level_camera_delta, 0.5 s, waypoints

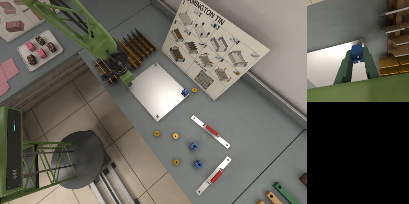R -182 655 324, 0 100 0, -65 0 76, 25. Base. Camera 1556, -7 95 31, 100 7 0

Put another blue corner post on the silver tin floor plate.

R499517499500500500492
